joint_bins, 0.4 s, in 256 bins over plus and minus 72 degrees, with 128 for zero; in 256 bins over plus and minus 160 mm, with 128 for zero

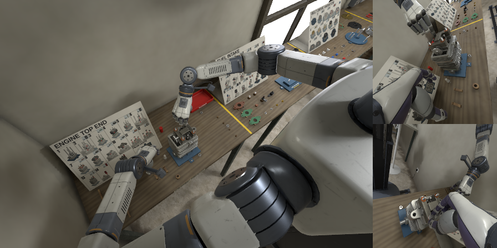R joints 67 9 -89 67 108 -69 -81, 480 74 226, 0 0 -100, -63 77 0, 3, tips 15 33 125, 16 58 127, 6 44 74, -10 40 66, -22 39 59. L joints 19 72 -55 109 72 -29 -19, 417 297 169, 0 0 -100, -67 74 0, 81, tips 15 2 124, 24 -95 125, 6 -95 125, -10 -40 66, -22 -39 59. Torso joints 939. Base. Camera 88 344 950, 44 -31 -84, -58 -82 0

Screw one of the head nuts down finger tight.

127 138 126 145 118 149 163 1 128 131 128 127 130 127 128 128 128 128 128 128 128 128 128 128 128 128 128 128 128 128 217 128 128 128 128 128 128 128 128 128 128 128 128 128 128 128 128 128 128 128
